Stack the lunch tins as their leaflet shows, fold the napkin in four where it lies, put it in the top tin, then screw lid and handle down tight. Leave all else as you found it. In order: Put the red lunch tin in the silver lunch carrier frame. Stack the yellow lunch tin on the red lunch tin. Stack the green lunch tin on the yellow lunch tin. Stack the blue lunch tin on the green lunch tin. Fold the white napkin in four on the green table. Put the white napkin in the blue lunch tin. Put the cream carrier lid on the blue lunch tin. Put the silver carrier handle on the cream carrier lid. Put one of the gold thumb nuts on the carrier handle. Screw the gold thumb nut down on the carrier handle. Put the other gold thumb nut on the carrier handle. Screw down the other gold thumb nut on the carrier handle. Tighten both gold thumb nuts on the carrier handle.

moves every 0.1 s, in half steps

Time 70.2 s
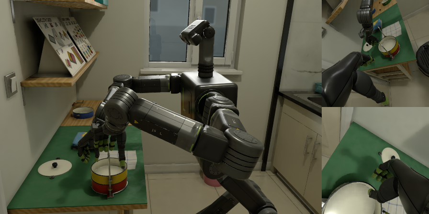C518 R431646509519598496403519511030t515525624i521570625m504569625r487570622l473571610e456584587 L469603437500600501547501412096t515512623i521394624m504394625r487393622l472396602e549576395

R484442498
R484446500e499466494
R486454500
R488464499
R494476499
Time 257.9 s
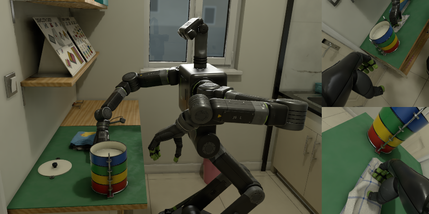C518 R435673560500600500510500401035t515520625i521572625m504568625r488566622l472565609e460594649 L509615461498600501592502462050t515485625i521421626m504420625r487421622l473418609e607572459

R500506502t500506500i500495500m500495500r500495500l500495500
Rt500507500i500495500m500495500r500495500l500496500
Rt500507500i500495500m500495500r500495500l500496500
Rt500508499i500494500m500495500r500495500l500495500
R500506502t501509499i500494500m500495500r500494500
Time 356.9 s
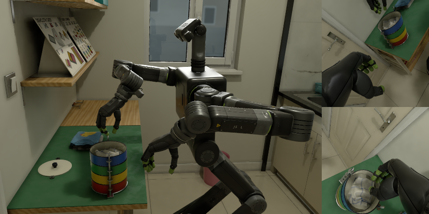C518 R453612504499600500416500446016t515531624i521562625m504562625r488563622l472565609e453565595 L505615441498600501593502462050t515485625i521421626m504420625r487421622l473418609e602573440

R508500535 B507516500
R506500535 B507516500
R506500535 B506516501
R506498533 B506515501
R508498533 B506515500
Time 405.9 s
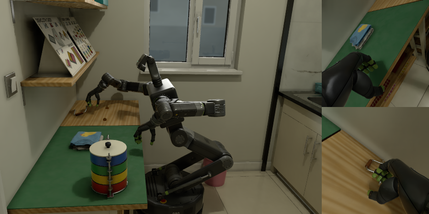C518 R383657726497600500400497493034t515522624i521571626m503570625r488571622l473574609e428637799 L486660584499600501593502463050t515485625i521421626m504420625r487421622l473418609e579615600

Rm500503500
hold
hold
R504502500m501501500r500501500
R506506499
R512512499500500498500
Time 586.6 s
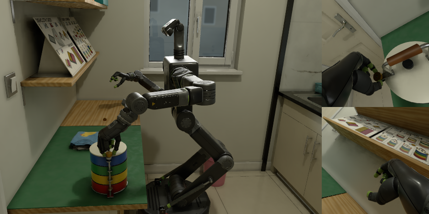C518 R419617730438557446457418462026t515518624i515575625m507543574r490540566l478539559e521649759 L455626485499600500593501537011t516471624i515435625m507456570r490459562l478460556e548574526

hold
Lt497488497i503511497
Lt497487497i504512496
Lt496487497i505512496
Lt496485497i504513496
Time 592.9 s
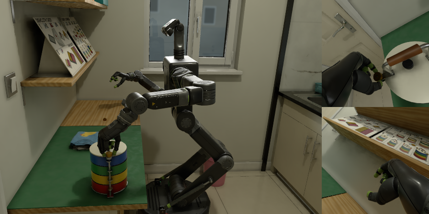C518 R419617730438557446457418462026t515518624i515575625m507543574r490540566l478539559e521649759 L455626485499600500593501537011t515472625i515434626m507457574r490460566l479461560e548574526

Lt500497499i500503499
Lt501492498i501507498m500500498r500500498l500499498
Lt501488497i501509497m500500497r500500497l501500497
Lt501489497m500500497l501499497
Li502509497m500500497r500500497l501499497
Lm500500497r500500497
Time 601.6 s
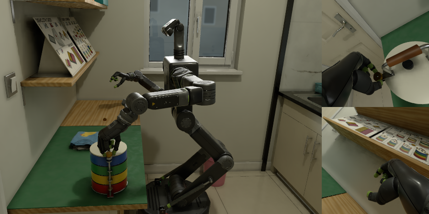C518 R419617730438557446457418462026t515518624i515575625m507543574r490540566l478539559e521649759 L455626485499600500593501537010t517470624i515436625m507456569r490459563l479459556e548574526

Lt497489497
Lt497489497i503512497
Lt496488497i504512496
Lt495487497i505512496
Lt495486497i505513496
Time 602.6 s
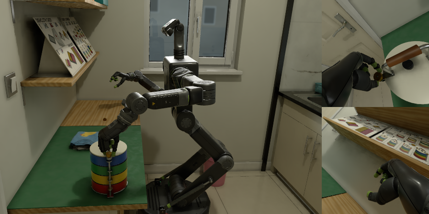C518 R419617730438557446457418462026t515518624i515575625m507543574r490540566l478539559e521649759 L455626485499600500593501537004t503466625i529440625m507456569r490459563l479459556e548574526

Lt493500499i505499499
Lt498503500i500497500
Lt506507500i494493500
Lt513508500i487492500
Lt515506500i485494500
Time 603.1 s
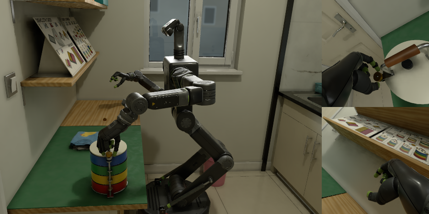C518 R419617730438557446457418462026t515518624i515575625m507543574r490540566l478539559e521649759 L455626485499600500593501537012t506472625i525433625m507456569r490459563l479459556e548574526

Lt511501499i490500500
Lt506494498i497507499
Lt502488498i501513498
Lt501487497i502513497
Lt498488497
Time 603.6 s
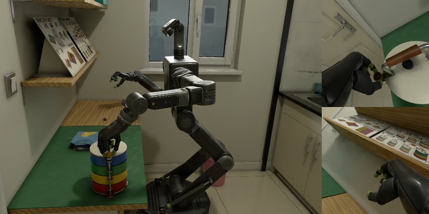C518 R419617730438557446457418462026t515518624i515575625m507543574r490540566l478539559e521649759 L455626485499600500593501537010t517470624i516436625m507456569r490459563l479459556e548574526

Lt497488497i502512497
Lt496488497i503512496
Lt496487497i505513496
Lt495486497i505513496
Lt495485497i504514496
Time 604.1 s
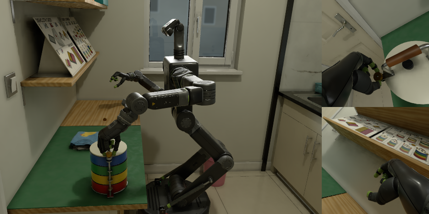C518 R419617730438557446457418462026t515518624i515575625m507543574r490540566l478539559e521649759 L455626485499600500593501537009t511470624i522436625m507456569r490459563l479459556e548574526

Lt496484498i503515497
L498500504500500500500t497484498
Li499514496
L498500502t494497499i503502499
Lt493500499i505499499
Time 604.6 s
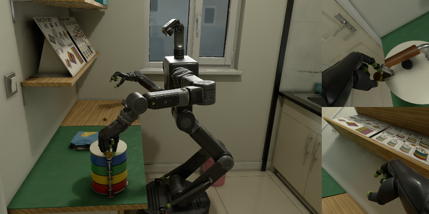C518 R419617730438557446457418462026t515518624i515575625m507543574r490540566l478539559e521649759 L455626485499600500593501537003t502466625i529440625m507456569r490459563l479459556e548574526

Lt495502499i503498499
Lt502506500i497494500
Lt511508500i490492500
Lt516508500i486493500
Lt514503499i488498500
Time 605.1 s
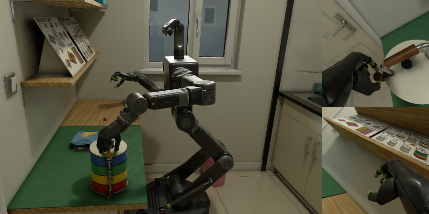C518 R419617730438557446457418462026t515518624i515575625m507543574r490540566l478539559e521649759 L455626485499600500593501537015t512474624i519431625m507456569r490459563l479459556e548574526

Lt507497499i493504500
Lt503490498i499510498
Lt501487498i502514498
Lt498488498i502512497
Lt497489497i502512497
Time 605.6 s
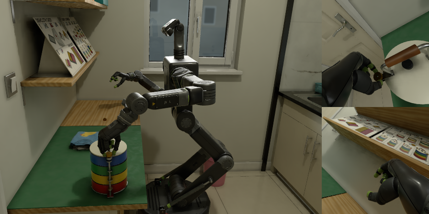C518 R419617730438557446457418462026t515518624i515575625m507543574r490540566l478539559e521649759 L455626485499600500593501537010t516470624i516436625m507456569r490459563l479459556e548574526

Lt496488497i503512496
Lt496487497i504512496
Lt495486497i505513496
Lt495485497i505514496
Lt496484497i504514496
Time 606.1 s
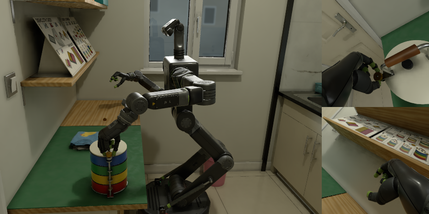C518 R419617730438557446457418462026t515518624i515575625m507543574r490540566l478539559e521649759 L455626485499600500593501537007t510469625i524437625m507456569r490459563l479459556e548574526

Lt497484497i502515496
Li499515496
Lt493497499i502503500
Lt492499499i503500499
L498500502t493500499i504499499
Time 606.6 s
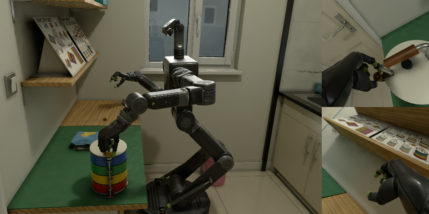C518 R419617730438557446457418462026t515518624i515575625m507543574r490540566l478539559e521649759 L455626485499600500593501537004t501467624i530440625m507456569r490459563l479459556e548574526

Lt500503500i500496500
Lt507507500i493493500
L498498502t514508500i486493500
Lt515506500i486495500
Lt510500500i491501500
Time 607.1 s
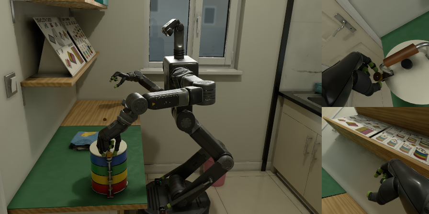C518 R419617730438557446457418462026t515518624i515575625m507543574r490540566l478539559e521649759 L455626485499600500593501537016t514474624i517431625m507456569r490459563l479459556e548574526

Lt505493499i498508499
Lt502487498i501513498
Lt498487497i502513497
hold
Lt497488497i503512497
Lt497487497i504513497
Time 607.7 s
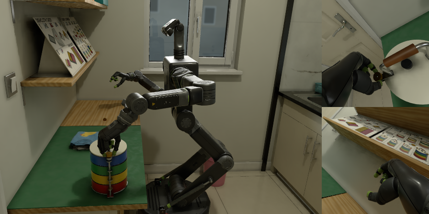C518 R419617730438557446457418462026t515518624i515575625m507543574r490540566l478539559e521649759 L455626485499600500593501537011t515471624i516435625m507456569r490459563l479459556e548574526

Lt496486497i504513496
Lt496485497i505514496
Lt496484497i504514496
Lt498484497
Lt499484497i500514496
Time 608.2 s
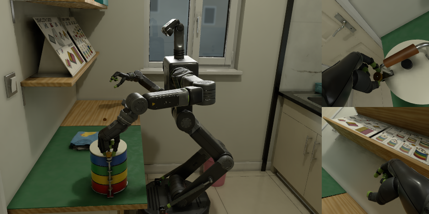C518 R419617730438557446457418462026t515518624i515575625m507543574r490540566l478539559e521649759 L455626485499600500593501537006t508468625i525439625m507456569r490459563l479459556e548574526

Lt494496499i503503500
Lt493498499i504501500
Lt493500499i505499499
Lt498502500i502498500
Lt504506500i496494500
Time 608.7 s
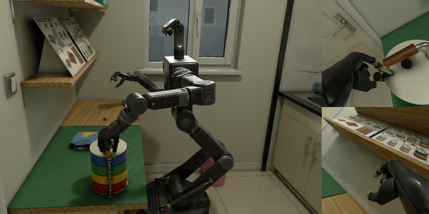C518 R419617730438557446457418462026t515518624i515575625m507543574r490540566l478539559e521649759 L455626485499600500593501537004t499467624i532439625m507456569r490459563l479459556e548574526

Lt512508500i488492500
Lt516507500i485494500
Lt512502500i488498500
Lt506495499i495505499
Lt502489498i500512498
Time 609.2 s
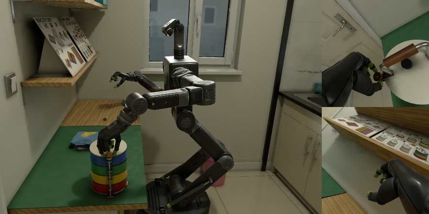C518 R419617730438557446457418462026t515518624i515575625m507543574r490540566l478539559e521649759 L455626485499600500593501537014t516473624i515433625m507456569r490459563l479459556e548574526

Lt501486497i502514497
Lt498488497
Lt497488497i502512497
Lt496487497i503513497
Lt496486497i504513496
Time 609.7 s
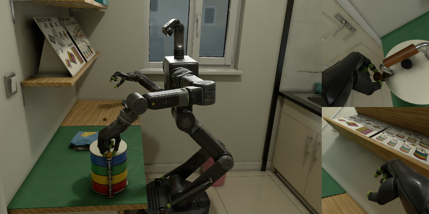C518 R419617730438557446457418462026t515518624i515575625m507543574r490540566l478539559e521649759 L455626485499600500593501537011t515471624i516435625m507456569r490459563l479459556e548574526

Lt496485497i505514496
Lt496484497i505514496
Lt497484497i504514496
Lt499484497i502514496
Li500514496
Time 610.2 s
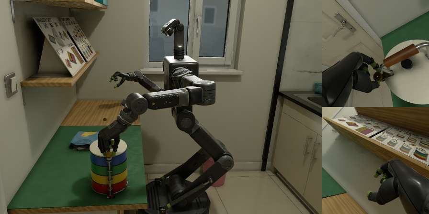C518 R419617730438557446457418462026t515518624i515575625m507543574r490540566l478539559e521649759 L455626485499600500593501537005t507468625i527439625m507456569r490459563l479459556e548574526

Lt494497499i503502500
Lt492499499i504499500
Lt493500499
Lt500504500i498495500
Lt509507500i492493500
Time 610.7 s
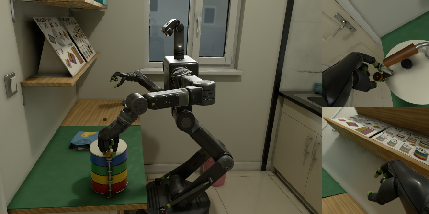C518 R419617730438557446457418462026t515518624i515575625m507543574r490540566l478539559e521649759 L455626485499600500593501537006t499468624i531438625m507456569r490459563l479459556e548574526

Lt515508500i486493500
Lt515505500i487495500
Lt509499499i492502499
Lt504491498i498509498
Lt501486497i501514497
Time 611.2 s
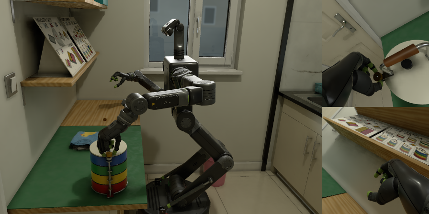C518 R419617730438557446457418462026t515518624i515575625m507543574r490540566l478539559e521649759 L455626485499600500593501537012t517472624i515434624m507456569r490459563l479459556e548574526

Lt498487498i502513498
Lt497488497i502512497
Lt496488497i503512497
Lt496487497i504513496
Lt495486497i505513496
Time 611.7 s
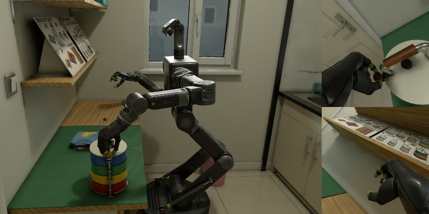C518 R419617730438557446457418462026t515518624i515575625m507543574r490540566l478539559e521649759 L455626485499600500593501537011t515471624i516435625m507456569r490459563l479459556e548574526

Lt495485497i505514496
Lt495484497i504514496
Lt495483497
Lt496483497i500513497
Lt493495499i503503500
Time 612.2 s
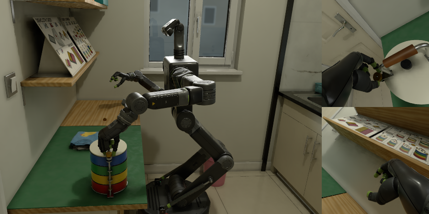C518 R419617730438557446457418462026t515518624i515575625m507543574r490540566l478539559e521649759 L455626486499600500593501537005t506468625i527440625m507456569r490459563l479459556e548574526

Lt493498499i504500500
Lt492499499i504499500
Lt498502499i501496499
Lt506507500i494493500
Lt514508500i488492500
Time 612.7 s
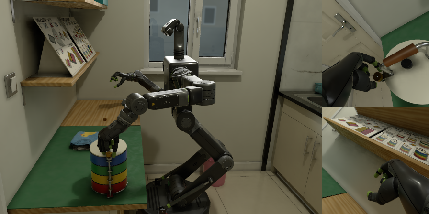C518 R419617730438557446457418462026t515518624i515575625m507543574r490540566l478539559e521649759 L455626485499600500593501537008t501469624i529436625m507456569r490459563l479459556e548574526

Lt516507500i485494500
Lt511501499i490500499
Lt505494499i496507499
Lt502488498i501513498
Lt501486498i502513498
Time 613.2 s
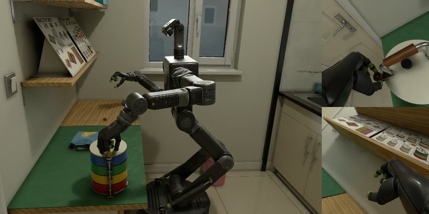C518 R419617730438557446457418462026t515518624i515575625m507543574r490540566l478539559e521649759 L455626485499600500593501537011t516472624i515435625m507456569r490459563l479459556e548574526

Lt498488497i502512497
Lt497488497i502512497
Lt496487496i503513496
Lt496486497i505513496
Lt495485497i505514496
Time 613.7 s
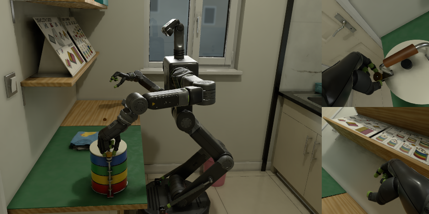C518 R419617730438557446457418462026t515518624i515575625m507543574r490540566l478539559e521649759 L455626485499600500593501537010t515471624i517435625m507456569r490459563l479459556e548574526

Lt495484497i504514496
Lt496483497i503514497
Lt497483497
Li499514496
Lt493497499i503501499
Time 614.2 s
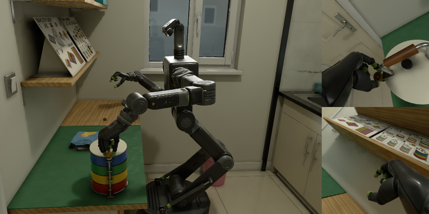C518 R419617730438557446457418462026t515518624i515575625m507543574r490540566l478539559e521649759 L455626485499600500593501537005t507467625i528440625m507456569r490459563l479459556e548574526

Lt491499499i504499500
Lt494501499i503497500
Lt502505499i497494500
Lt511508500i490492500
Lt515507500i485493500
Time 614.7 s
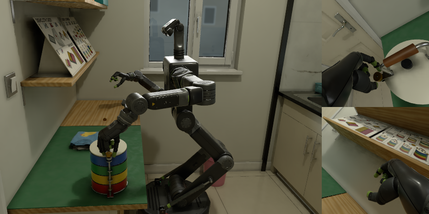C518 R419617730438557446457418462026t515518624i515575625m507543574r490540566l478539559e521649759 L455626485499600500593501537008t501469624i529436625m507456569r490459563l479459556e548574526

Lt514503500i488497500
Lt508497499i494504499
Lt503490498i499511498
Lt501486497i501514497
Lt498488497i502513497
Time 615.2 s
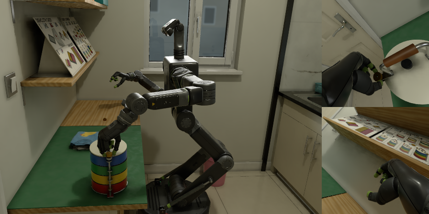C518 R419617730438557446457418462026t515518624i515575625m507543574r490540566l478539559e521649759 L455626485499600500593501537010t517471624i515435625m507456569r490459563l479459556e548574526

Lt497488497
Lt496488497i503512497
Lt495487497i504513496
Lt495485497i505513496
Lt495484497i505514496
Lt495483497i503513497
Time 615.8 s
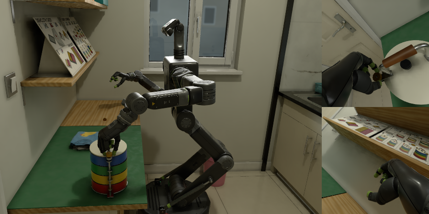C518 R419617730438557446457418462026t515518624i515575625m507543574r490540566l478539559e521649759 L455626486499600500593501537009t513470625i522438625m507456569r490459563l479459556e548574526

L498500498i502513497
Lt496483497i500513497
Lt493496499i504503500
Lt492499499i505500499
Lt493500499i504499499
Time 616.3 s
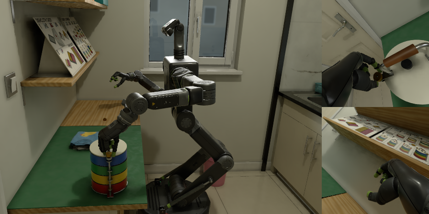C518 R419617730438557446457418462026t515518624i515575625m507543574r490540566l478539559e521649759 L455626485499600500593501537004t501467625i530440625m507456569r490459563l479459556e548574526

Lt499503499i499496499
Lt507507500i492493500
Lt514508500i486492500
Lt515506500i486495500
Lt510500499i491501500
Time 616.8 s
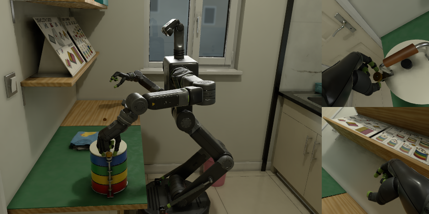C518 R419617730438557446457418462026t515518624i515575625m507543574r490540566l478539559e521649759 L455626485499600500593501537015t509473624i521432625m507456569r490459563l479459556e548574526

Lt505492498i498508499
Lt502487498i501513498
Lt498487498i502513497
hold
Lt497488497i503512497
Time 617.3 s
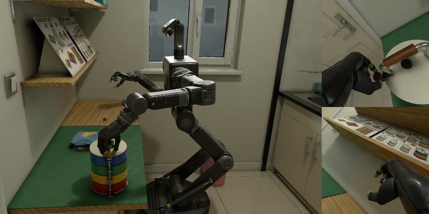C518 R419617730438557446457418462026t515518624i515575625m507543574r490540566l478539559e521649759 L455626485499600500593501537011t515471624i515435625m507456569r490459563l479459556e548574526

Lt496487497i504513497
Lt496486497i505513497
Lt495485497i505514496
Lt495484497i504514496
Lt496483497
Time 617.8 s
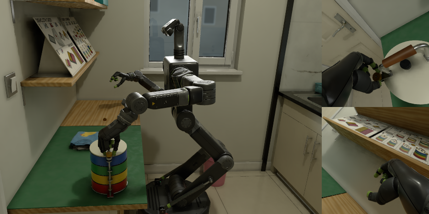C518 R419617730438557446457418462026t515518624i515575625m507543574r490540566l478539559e521649759 L455626486499600500593501537008t512470625i523438625m507456569r490459563l479459556e548574526

Lt496483497i500513496
Lt494495499i504503500
Lt493498499i505501500
Lt493500499i505500500
Lt497502499i501498499
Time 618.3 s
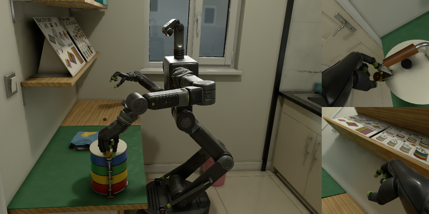C518 R419617730438557446457418462026t515518624i515575625m507543574r490540566l478539559e521649759 L455626485499600500593501537004t499467624i531440625m507456569r490459563l479459556e548574526

Lt504506500i495494500
Lt512508500i489492500
Lt516507500i486493500
Lt512502500i489498500
Lt507495499i495505499
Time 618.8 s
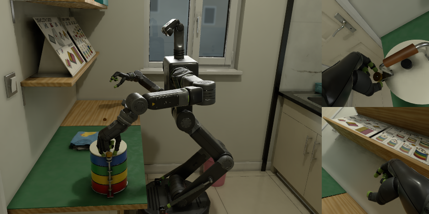C518 R419617730438557446457418462026t515518624i515575625m507543574r490540566l478539559e521649759 L455626485499600500593501537016t515474624i516432625m507456569r490459563l479459556e548574526

Lt502489498i499512498
Lt501486497i501514497
L498498502t498488497i502513497
Lt497488497i503512497
Lt496487497i504512497
Lt496486497i505513496
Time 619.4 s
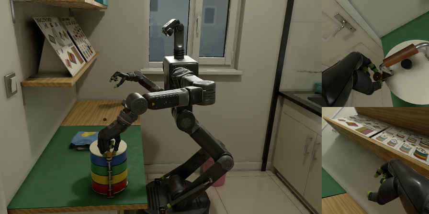C518 R419617730438557446457418462026t515518624i515575625m507543574r490540566l478539559e521649759 L455626485499600500593501537010t515471624i518436625m507456569r490459563l479459556e548574526

Lt495485497i504514496
Lt495484497i503513496
Lt495484497i502513497
Lt496483497i502514497
Lt497483497
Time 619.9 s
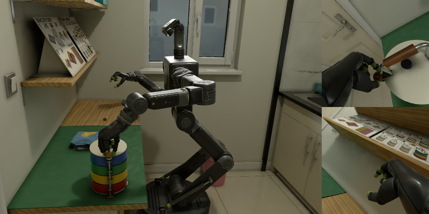C518 R419617730438557446457418462026t515518624i515575625m507543574r490540566l478539559e521649759 L455626485499600500593501537005t507468625i527440626m507456569r490459563l479459556e548574526

Lt494496499i504502499
Lt492499499i505499499
Lt493500499
Lt500504499i498495500
Lt509507499i491492500
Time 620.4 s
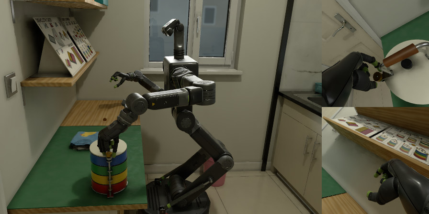C518 R419617730438557446457418462026t515518624i515575625m507543574r490540566l478539559e521649759 L455626485499600500593501537007t500468624i530437625m507456569r490459563l479459556e548574526

Lt515508500i485493500
Lt514506500i486496500
Lt509499500i493502500
Lt504491498i499509498
Lt501486497i501514497
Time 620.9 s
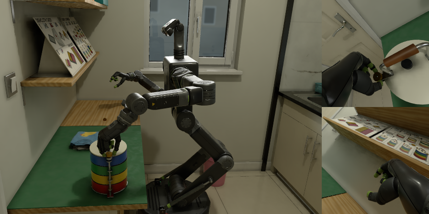C518 R419617730438557446457418462026t515518624i515575625m507543574r490540566l478539559e521649759 L455626485499600500593501537012t517472624i516435625m507456569r490459563l479459556e548574526

Lt498487497i502513497
hold
Lt497488497i503512497
Lt496487497i504513496
Lt495486497i504513496
Lt495485497i505514496
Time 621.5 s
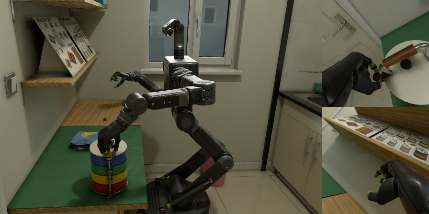C518 R419617730438557446457418462026t515518624i515575625m507543574r490540566l478539559e521649759 L455626486499600500593501537009t513471625i520437625m507456569r490459563l479459556e548574526

Lt495484497
Lt495483497i502513497
Lt496483497i500513497
Lt494495499i504503500
Lt493498499i505500500
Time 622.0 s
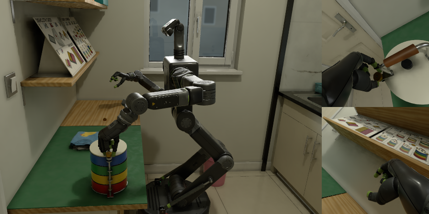C518 R419617730438557446457418462026t515518624i515575625m507543574r490540566l478539559e521649759 L455626485499600500593501537004t504467625i529440625m507456569r490459563l479459556e548574526

Lt492499499i504499499
Lt498503500i500497500
Lt506507500i494493500
Lt514508500i488492500
Lt516506500i486494500
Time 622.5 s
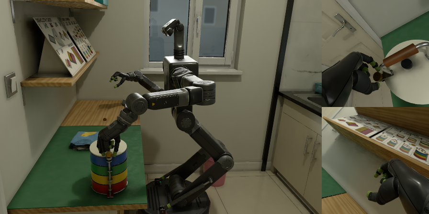C518 R419617730438557446457418462026t515518624i515575625m507543574r490540566l478539559e521649759 L455626485499600500593501537014t509473625i522432625m507456569r490459563l479459556e548574526

Lt511501499i490500499
Lt505494499i496507499
Lt501488498i500513498
Lt501486497i502513497
Lt498488497i502512497
Lt497488497
